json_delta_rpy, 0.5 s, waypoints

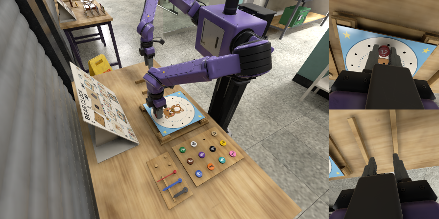R 459 -108 133, 0 1 -100, 17 -99 -1, 40. L 511 237 70, -1 1 -100, 18 -98 -1, 26. Base. Camera 636 739 646, -21 -65 -73, -95 32 -2

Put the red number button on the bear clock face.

{"right": {"position": {"x": -0.4, "y": 0.7, "z": 0.2}}, "left": {"position": {"x": 8.9, "y": -9.7, "z": -9.9}, "rotation": {"roll": -0.2, "pitch": -0.7, "yaw": -0.9}, "grip": 0.18}, "base": {"forward": 0.2, "left": 0.0, "turn_left": 0.0}}
